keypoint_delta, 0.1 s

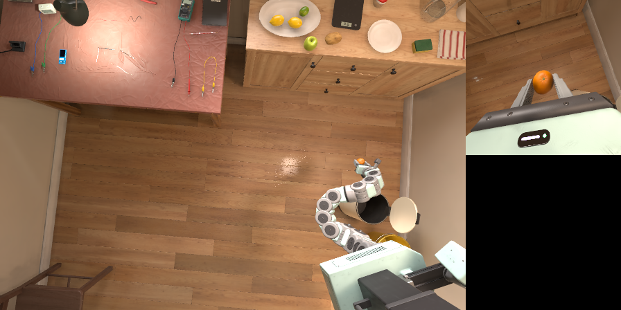R 772 1542 38, 16 92 37, 98 -10 -17, 46. Base. Camera 2251, 0 100 6, 100 0 0

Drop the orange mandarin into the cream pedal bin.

R528534458538504476473508487 B500500500
